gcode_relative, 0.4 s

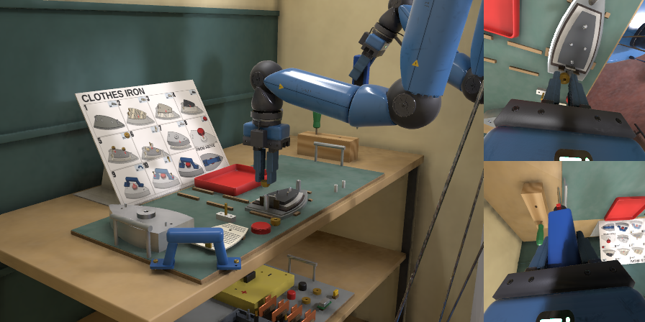R 463 -280 289, 50 8 -86, -17 99 0, 46. L 453 214 93, 0 0 -100, -99 -10 0, 19. Base. Camera -165 1154 427, 57 -78 -26, -81 -59 1

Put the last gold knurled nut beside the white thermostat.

T1 G91 G1 X0.0 Y0.0 Z0.0 A0.0 B0.0 C0.0 S36.1
T2 G91 G1 X8.4 Y14.7 Z-0.1 A-0.1 B0.0 C-47.4 S0.3
